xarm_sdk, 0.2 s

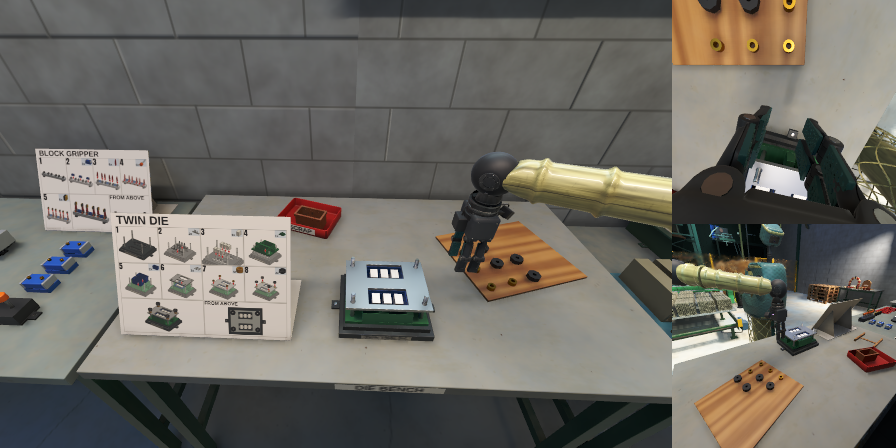R 646 -324 152, 0 0 -100, -100 5 0, 44. Base. Camera 136 -2 659, 79 -1 -62, -1 -100 0
arm.set_servo_cartesian([645.9, -323.6, 151.7, 179.9, 0.1, -92.9])
arm.set_gripper_position(333)
base.move(0.0, 0.0, 0.0)

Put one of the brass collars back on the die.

arm.set_servo_cartesian([654.3, -370.3, 121.3, 179.9, -0.1, -92.8])
